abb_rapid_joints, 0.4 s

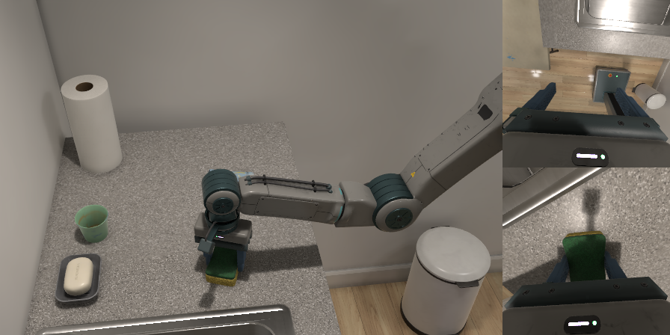R joints 42 -4 65 -3 -106 -68, 711 -203 22, 0 0 -100, 94 -35 0, 59. L joints -19 143 123 129 -47 26, 450 379 298, 0 0 -100, 0 -100 0, 110. Torso joints 852. Camera 742 598 987, -8 -75 -66, -99 12 -1
T_ROB_R: MoveAbsJ [41.7,-3.5,64.7,-2.7,-106.4,-68.2], vmax, fine, tool0;
T_ROB_R: g_MoveTo 59.3;
T_ROB_L: MoveAbsJ [-19.2,143.4,122.8,129.2,-46.5,26.4], vmax, fine, tool0;
T_ROB_L: g_MoveTo 110.0;
Set_torso [852.4];

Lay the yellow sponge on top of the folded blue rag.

T_ROB_R: MoveAbsJ [42.1,-3.4,65.9,-2.5,-108.0,-68.3], vmax, fine, tool0;
T_ROB_R: g_MoveTo 53.6;
